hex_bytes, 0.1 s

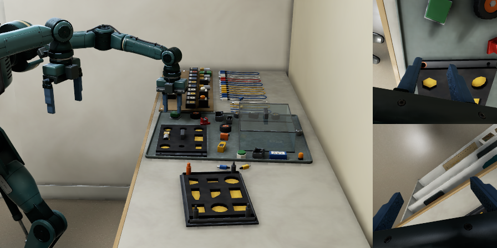R -344 503 1432, 0 100 0, 45 0 89, 110. L -52 701 1922, 1 100 -1, 96 -1 -27, 42. Base. Camera 772, 0 37 93, 100 0 0

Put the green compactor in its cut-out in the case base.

8008008008008008000009027C780E8007FC8779E1800800800
